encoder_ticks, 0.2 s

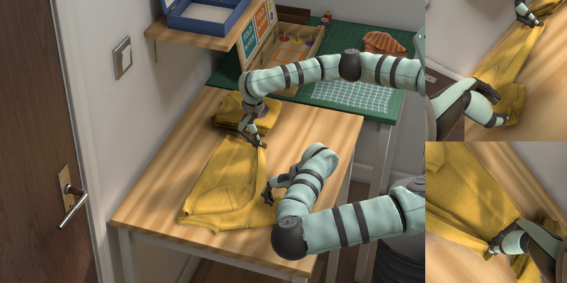R joints 81 41 -64 63 110 -103 70, 594 -175 27, -58 0 -82, 82 0 -58, 0, tips 13 37 105, 18 46 106, 3 39 104. L joints 76 46 -73 125 73 -112 130, 462 68 43, 0 0 -100, -100 0 0, 28, tips 13 -19 104, 18 -60 105, 4 -59 105. Torso joints 188. Base. Camera 148 1362 1268, 28 -74 -61, -94 -35 -1
2968,2513,1322,2769,3296,875,2846,0,13,37,105,18,46,106,3,39,104,2914,2567,1219,3465,2878,775,3530,28,13,-19,104,18,-60,105,4,-59,105,188,0,0,2048

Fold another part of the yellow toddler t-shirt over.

2968,2513,1322,2769,3296,875,2845,0,15,60,95,16,27,99,4,34,101,2904,2566,1216,3456,2859,788,3519,28,12,-19,105,18,-60,105,4,-59,105,188,0,0,2048
